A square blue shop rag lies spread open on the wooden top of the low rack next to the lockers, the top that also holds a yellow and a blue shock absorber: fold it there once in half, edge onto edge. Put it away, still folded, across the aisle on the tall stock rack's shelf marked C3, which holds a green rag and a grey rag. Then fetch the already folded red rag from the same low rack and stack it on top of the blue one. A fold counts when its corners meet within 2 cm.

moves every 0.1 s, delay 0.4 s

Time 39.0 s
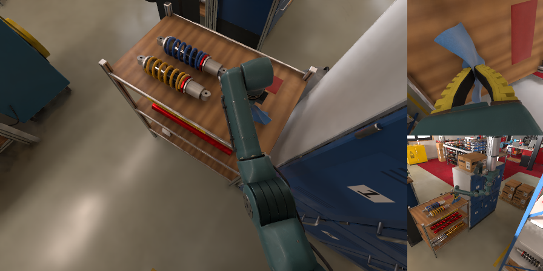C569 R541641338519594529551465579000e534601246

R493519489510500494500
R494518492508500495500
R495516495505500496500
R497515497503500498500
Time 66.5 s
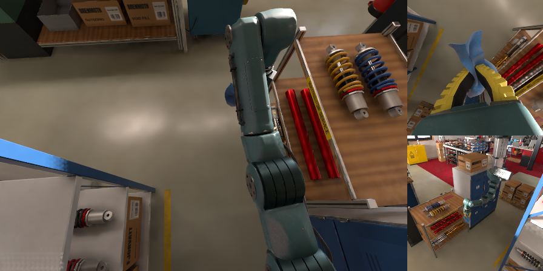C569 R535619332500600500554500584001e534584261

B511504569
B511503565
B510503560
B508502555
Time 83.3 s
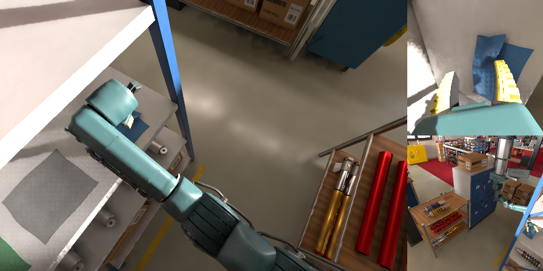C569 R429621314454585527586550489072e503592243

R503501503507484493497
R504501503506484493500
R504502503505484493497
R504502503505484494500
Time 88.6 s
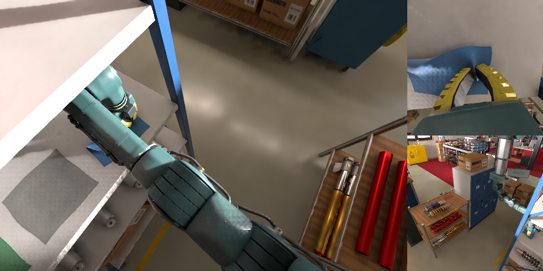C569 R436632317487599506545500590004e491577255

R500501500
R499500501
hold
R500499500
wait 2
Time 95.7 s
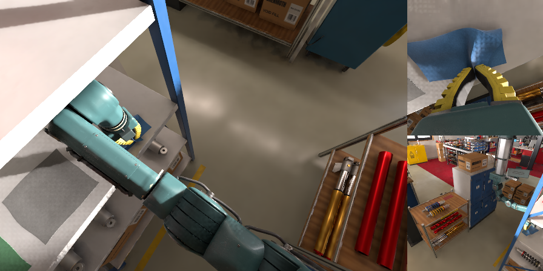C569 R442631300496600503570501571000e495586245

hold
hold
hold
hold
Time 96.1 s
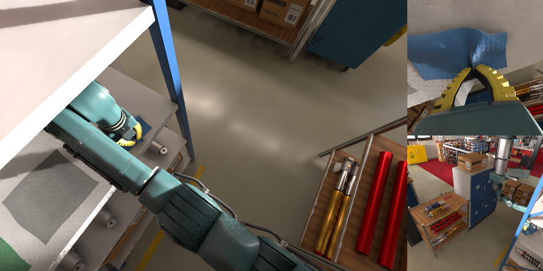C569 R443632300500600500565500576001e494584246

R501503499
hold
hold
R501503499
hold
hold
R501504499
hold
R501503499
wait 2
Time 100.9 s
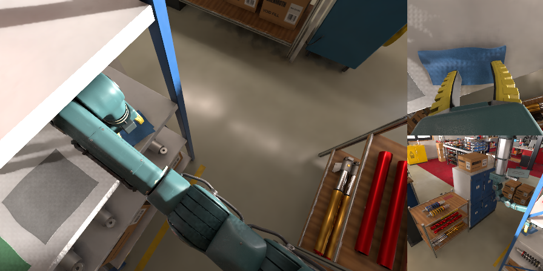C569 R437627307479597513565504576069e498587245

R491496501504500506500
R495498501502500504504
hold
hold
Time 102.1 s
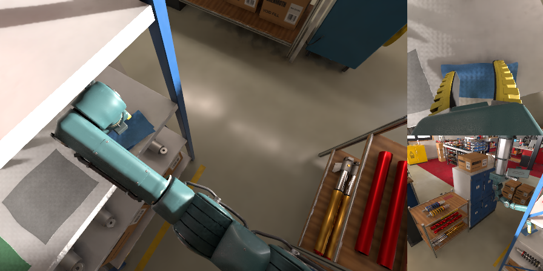C569 R429624308463590523564507576071e500591242

R527503509496501492471
R524506508495502490475
R520508506494503488500
R517509506493503487500
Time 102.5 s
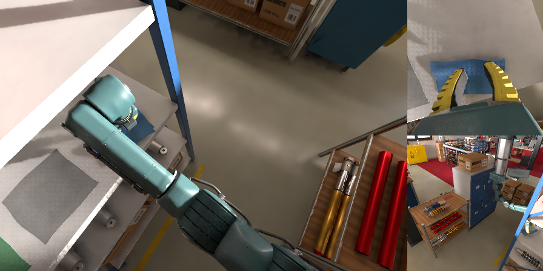C569 R439625312470593519565506576025e502590245

R510511505494502489500
R502511505496501493500
R495507505498500497500
R491502508
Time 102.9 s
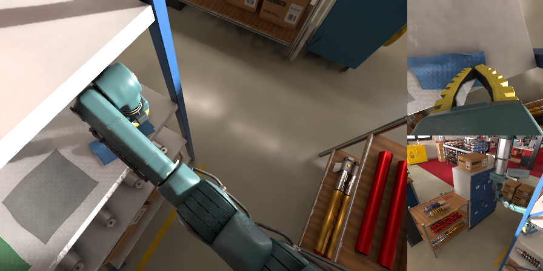C569 R448628315486598511568501573000e500586250

R490500509
R489500509
R489501509500500500500
R489501510
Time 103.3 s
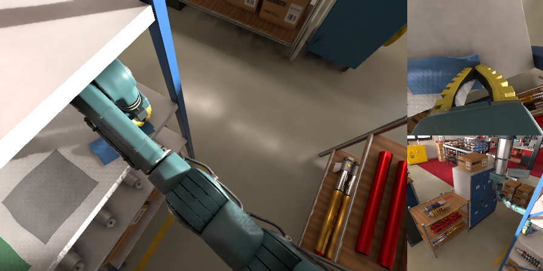C569 R447631318492599507569500573000e496581254

R491501509
R493501507
R496501504
R498500502
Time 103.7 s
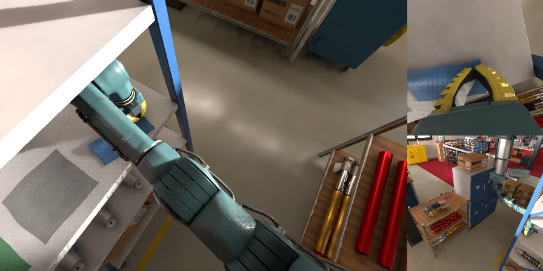C569 R442632322493599507569500573000e491575258

hold
hold
R497501501
R496503502
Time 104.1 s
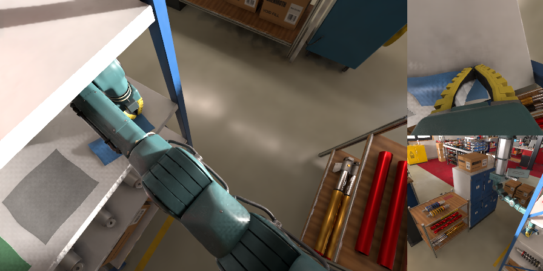C569 R440632324493599507569500573000e489572260

R496502502
hold
hold
hold
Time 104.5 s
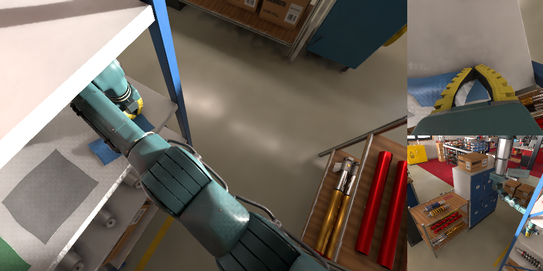C569 R439633324493599507569500573000e488570260

hold
R500501500
R500502500
R500502500
R500502500
R500503500
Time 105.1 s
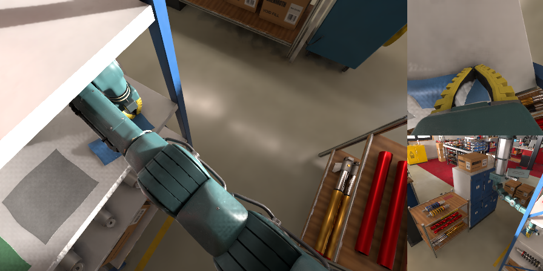C569 R439633324492599507569500573000e488570260

R501503500
R501503500
hold
hold
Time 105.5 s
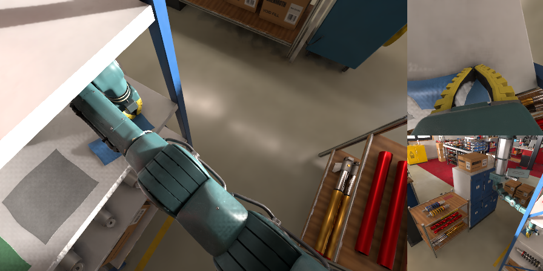C569 R439634325492599507569500573000e488570260

R499503500501500501500
R497503502501498502500
R494503503502495502500
R490503506502493503500
R489503506502493504500
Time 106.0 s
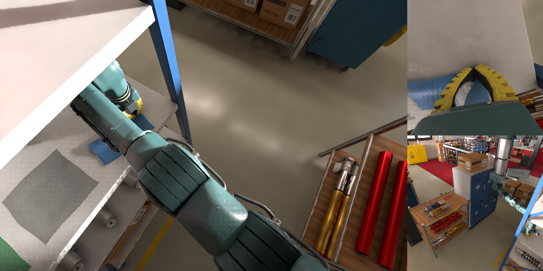C569 R439634325492599508569500573000e488571260

R491503505502495504500
R495503502502496502500
R498503501501498501500
hold
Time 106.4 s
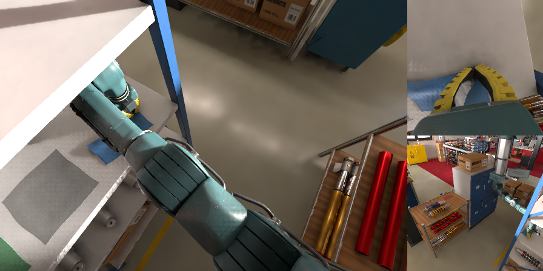C569 R435633327487599510563500578000e487568262

hold
hold
R499495499501500503500
R499489498503500506500
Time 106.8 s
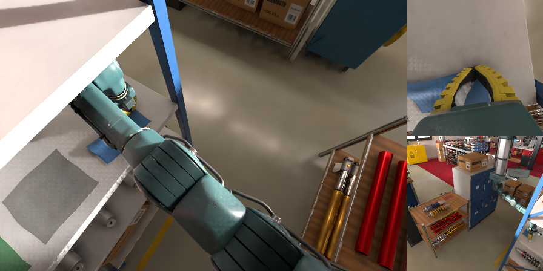C569 R433633328484598511559500580000e487568262

R500486492505500509500
R500487486506500511500
R502487481506500511500
R504487479507500511526
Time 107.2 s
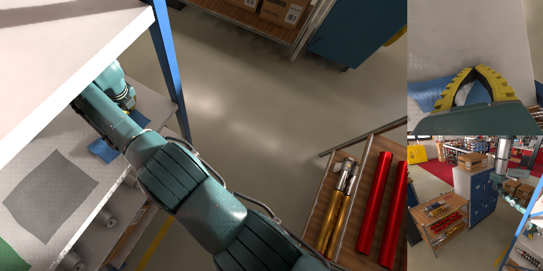C569 R433630327478597514559501580000e489572260

R503487475507500511500
R503488473505500510540
R501489477504500508500
R501492484503500505500
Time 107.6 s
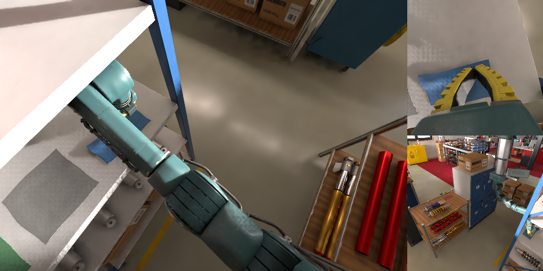C569 R434625320465591523559503581000e499587249

R500496491
R500499497500499501500
hold
R500501500500500500500
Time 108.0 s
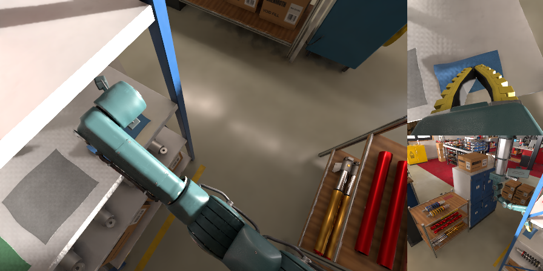C569 R435621311454584529559504581003e507596240

hold
R500500500
hold
hold
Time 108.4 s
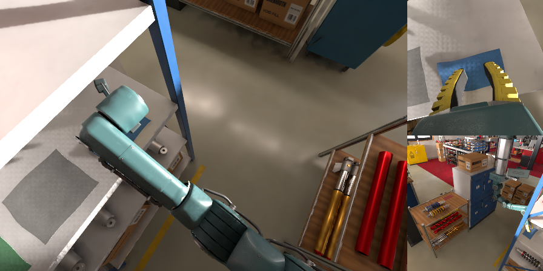C569 R435620310454584529558504581041e507596239

hold
R509498496
R519495491
R528491485500500501500
R534489482
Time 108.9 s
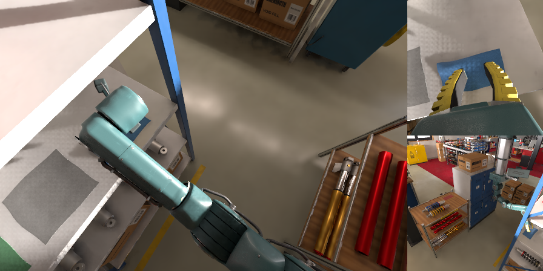C569 R435620310454584529558504581041e507596239

R541488483
R546488486499500498500
R549490493498501492500
R551493499495502487500
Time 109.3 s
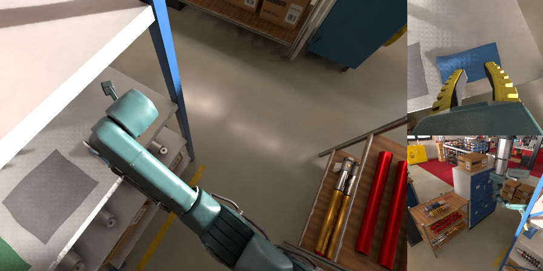C569 R446617304453583529558505581041e516600234

R552496502494502484500
R554499502494502483500
R553501505494502484500
R552500511495502485500
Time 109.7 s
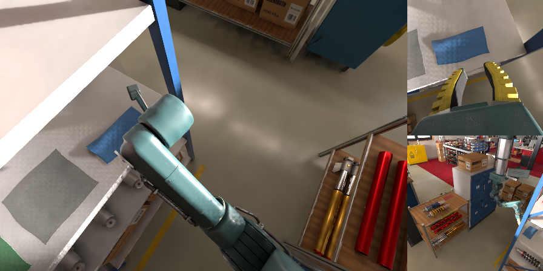C569 R464613301459587528559502580041e523601231

R551500516496502488500
R550501518497502491500
R547504520498501493500
R545506522499501493500
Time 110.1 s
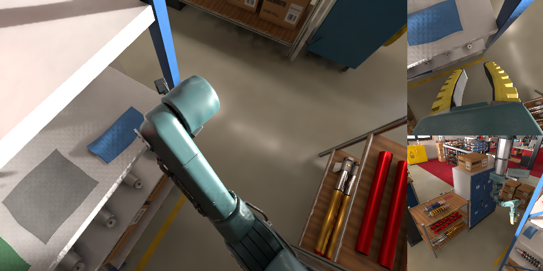C569 R486612303479595522561495579041e525598234

R546507523499502493500
R547507524499502493500
R547505524499501493500
R546502525499501493500
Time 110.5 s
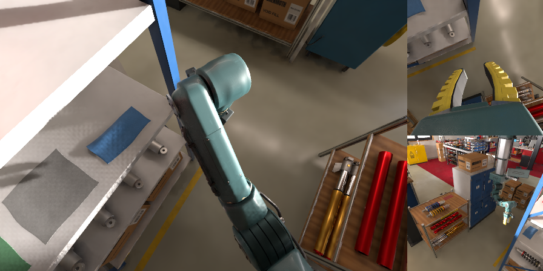C569 R507613311491598518562491578041e529594239

R543502523499502494500
R538503520500502494500
R529504515500501495500
R520503511
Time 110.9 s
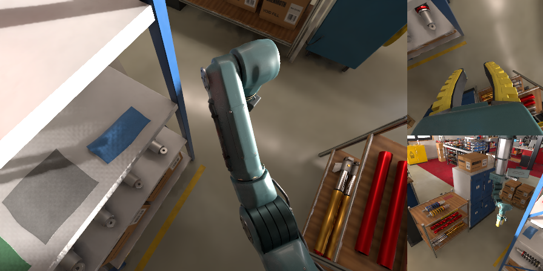C569 R527616321501599516563487577041e533593247

R510501506501500498500
hold
R500500500
R500500501500500500500
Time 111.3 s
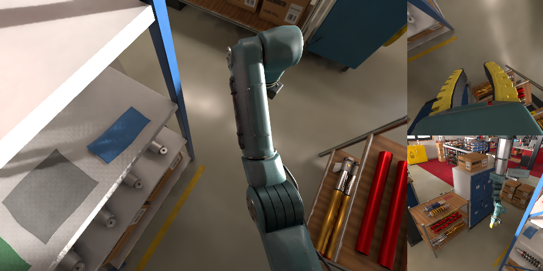C569 R541617328508599514563484576041e535591252

hold
hold
B499500497
B499500490
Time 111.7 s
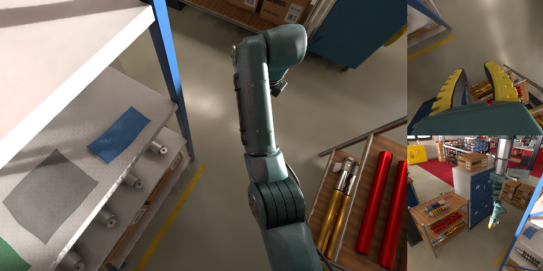C569 R543617329509598515563483576041e535591252

B498500483
B497500476
B496500470
B496500463
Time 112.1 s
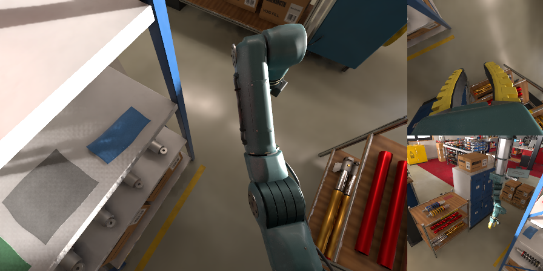C569 R543617329509598515563483576041e536591253

B495500457
B494499451
B492499445
B491499440
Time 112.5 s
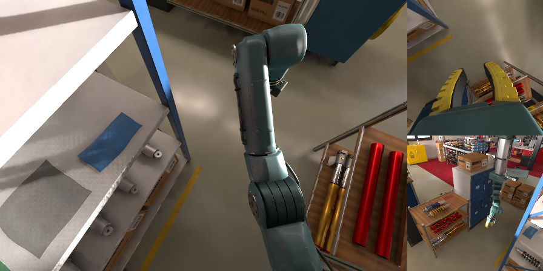C569 R543617329509598515563483576041e536591253

B491498435
B491498431
B490497427
R500500499 B489496424
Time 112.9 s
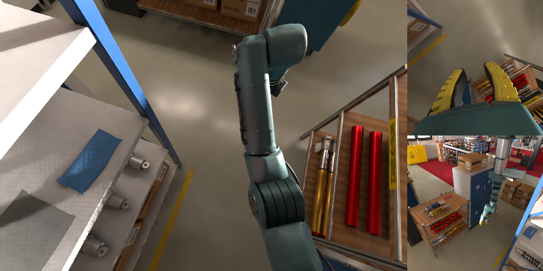C569 R543617329509598515563483576041e537591253

B489495421
B489494419
B488494417
B488493415
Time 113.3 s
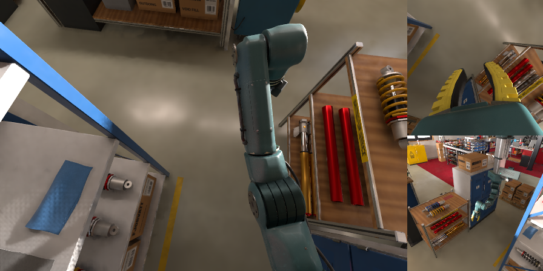C569 R543618329509599515563483576041e537591253

B489491414
B490491415
B490491416
B491490417
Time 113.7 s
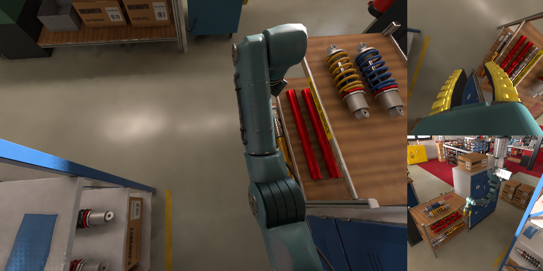C569 R543617329509598515563483576041e538591253

B493490418
B493490420
B494490423
B495490427
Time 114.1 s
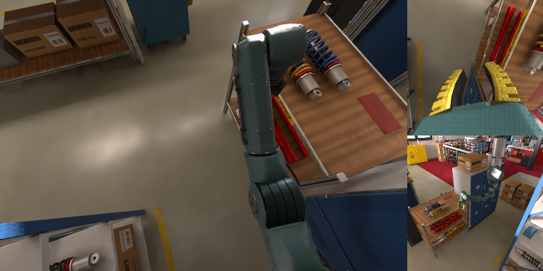C569 R543617329509599515563483576041e537591253

B496491430
B497492435
B497493439
B498493445
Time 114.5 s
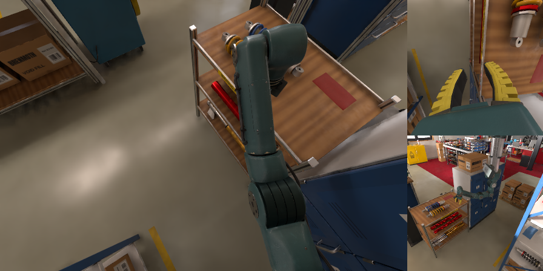C568 R543617329509598515563483576041e536591252

B499493450
B499494456
B499496462
B499497469
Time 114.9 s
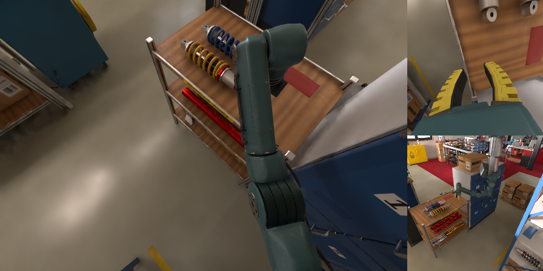C569 R543617329509598515563483576041e536591253

B500497476
B500498483
B500499489
hold
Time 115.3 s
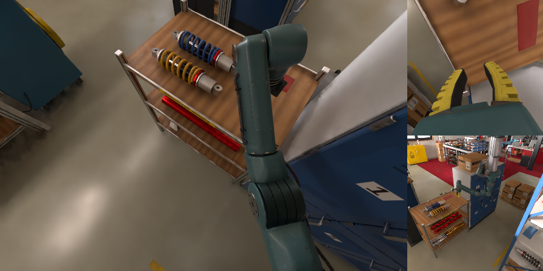C569 R543617329509598515563483576041e536591253

hold
hold
hold
R500500502
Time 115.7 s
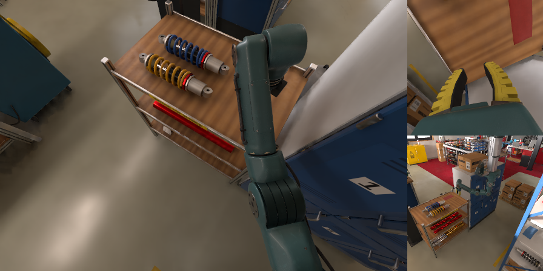C569 R543617329509598515563483576041e535591253

R502503508502499498500
R504507517505498496500
R505513528508497493500
R506516538511496491500
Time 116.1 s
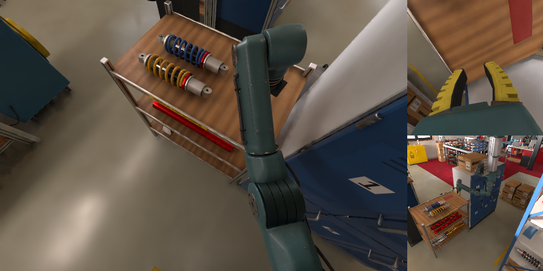C569 R543617329509598515563483576041e535591253

R508519544513495490500
R510520547514495490500
R511521547514495489500
R513521545514496489500
